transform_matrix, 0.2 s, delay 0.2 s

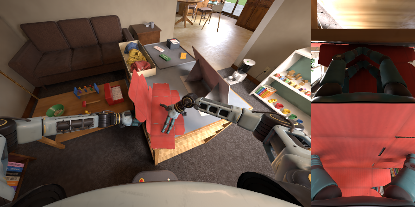R 448 -65 829, 1 57 -82, -100 2 0, 112, tips 18 -94 113, 19 94 113, -19 93 114, -19 -94 113. L 447 54 858, 25 -87 -42, 96 28 0, 0, tips 19 3 130, 19 -7 131, -19 -5 130, -19 5 130. Base. Head -3 53. Camera 127 -3 1414, 60 -3 -80, -5 -100 0
right matrix: -0.015 -1.000 0.011 0.448 -0.820 0.019 0.572 -0.065 -0.572 0.000 -0.820 0.829; gripper: 0.112; thumb: 0.018 -0.094 0.113; index: 0.019 0.094 0.113; middle: -0.019 0.093 0.114; ring: -0.019 -0.094 0.113
left matrix: -0.119 0.960 0.253 0.447 0.405 0.280 -0.871 0.054 -0.907 -0.001 -0.422 0.858; gripper: 0.000; thumb: 0.019 0.003 0.130; index: 0.019 -0.007 0.131; middle: -0.019 -0.005 0.130; ring: -0.019 0.005 0.130
base: 0.000 0.000 0.000
head: -0.051 0.919

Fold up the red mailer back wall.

right matrix: -0.015 -1.000 0.012 0.448 -0.819 0.019 0.574 -0.064 -0.574 -0.001 -0.819 0.827; thumb: 0.019 -0.095 0.112; middle: -0.019 0.095 0.112
left matrix: -0.118 0.960 0.252 0.445 0.403 0.279 -0.872 0.028 -0.908 -0.001 -0.420 0.867; thumb: 0.019 -0.020 0.115; index: 0.019 0.027 0.105; middle: -0.019 0.027 0.106; ring: -0.019 -0.027 0.106
